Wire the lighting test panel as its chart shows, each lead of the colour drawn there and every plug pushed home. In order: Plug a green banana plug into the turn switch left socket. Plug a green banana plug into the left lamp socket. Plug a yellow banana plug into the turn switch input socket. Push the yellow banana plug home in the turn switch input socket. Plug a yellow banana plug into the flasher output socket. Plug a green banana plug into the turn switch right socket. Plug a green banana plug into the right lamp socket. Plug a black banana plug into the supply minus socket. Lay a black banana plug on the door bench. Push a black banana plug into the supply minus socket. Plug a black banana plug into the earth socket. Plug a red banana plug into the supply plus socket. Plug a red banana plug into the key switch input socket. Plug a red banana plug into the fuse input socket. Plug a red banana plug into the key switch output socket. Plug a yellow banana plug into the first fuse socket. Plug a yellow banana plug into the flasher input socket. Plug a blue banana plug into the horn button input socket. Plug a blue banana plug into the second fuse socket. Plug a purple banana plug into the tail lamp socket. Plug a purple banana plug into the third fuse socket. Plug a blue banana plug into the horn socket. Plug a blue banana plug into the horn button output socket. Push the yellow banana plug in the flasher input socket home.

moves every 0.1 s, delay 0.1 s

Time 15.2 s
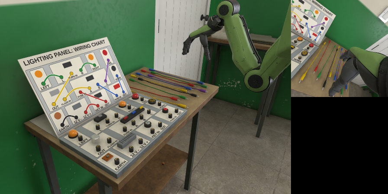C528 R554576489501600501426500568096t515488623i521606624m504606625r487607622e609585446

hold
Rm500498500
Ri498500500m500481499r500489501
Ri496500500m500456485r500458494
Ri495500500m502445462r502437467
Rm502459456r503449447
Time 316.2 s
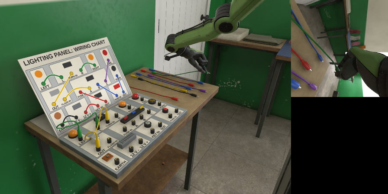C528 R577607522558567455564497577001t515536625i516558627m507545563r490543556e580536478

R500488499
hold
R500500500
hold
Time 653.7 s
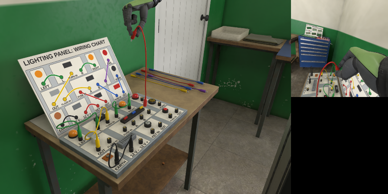C528 R491542442492589455414471457000t517537624i516559626m507545563r490543555e569468501

hold
hold
hold
Rt499513495
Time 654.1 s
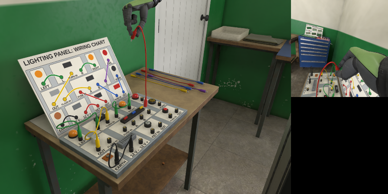C528 R491542442492589455414471457000t517537624i516559626m507545563r490543555e569467501

hold
hold
hold
hold
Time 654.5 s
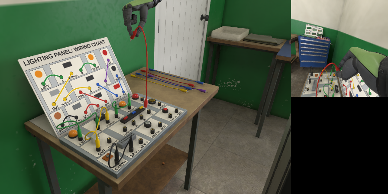C528 R491542442492589455414471457000t515537624i516559626m507545563r490543555e569468501

hold
hold
hold
Rt502514496
hold
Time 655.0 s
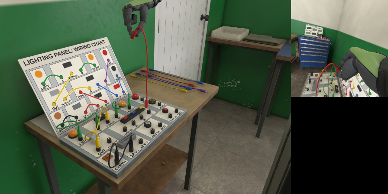C528 R491542442492589455414471457000t514537624i516559626m507545563r490543555e569468501

hold
hold
hold
hold
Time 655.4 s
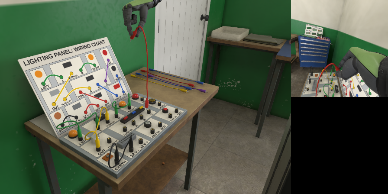C528 R491542442492589455414471457000t514537624i516559626m507545563r490543555e569468501

hold
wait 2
R502502501499500499500
R504504502497501497500
R508506504494502494500
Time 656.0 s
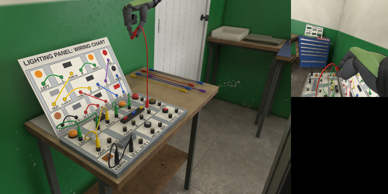C528 R491542442493589455414471457000t514537624i516559626m507545563r490543555e569468501

R511509506492502491500
R514510506492502489500t503514495
R514510507492502489500
R515510507492503489500
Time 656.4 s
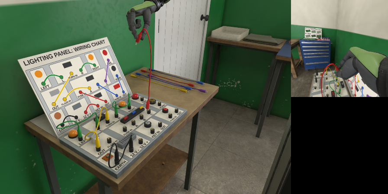C528 R495546444502584446410478462000t515537624i516559626m507545563r490543555e571470502

R515510507491503489500
R515509507492503489500
R515508508492502489500
R515507507493502489500
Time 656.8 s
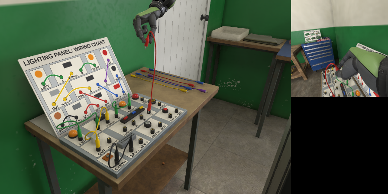C528 R502549447512575435406488469000t515537624i516559626m507545563r490543555e573473502

R513506506493502491500
R511504505495502493500
R509502504496501494500
R506501503497501496500
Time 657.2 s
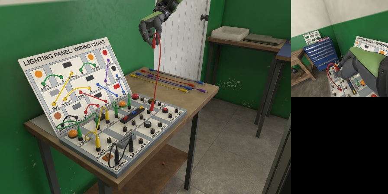C528 R508552450519566427404498472000t515537624i516559626m507545563r490543555e575476502

R503501501499501498500
R501500500
R501499500500500499500
hold
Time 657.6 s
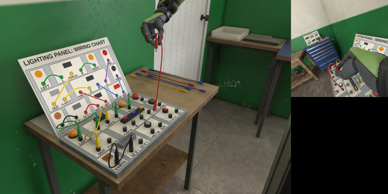C528 R509552451521563426404501473000t515537624i516559626m507545563r490543555e575476502

hold
hold
hold
hold
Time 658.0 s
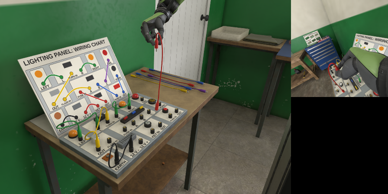C528 R509552451522563425404502473000t515537624i516559626m507545563r490543555e575476502

hold
hold
hold
hold
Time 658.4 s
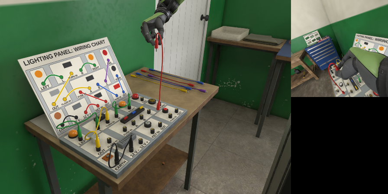C528 R509552451522563425404502473000t515537624i516559626m507545563r490543555e575476502

hold
hold
hold
hold
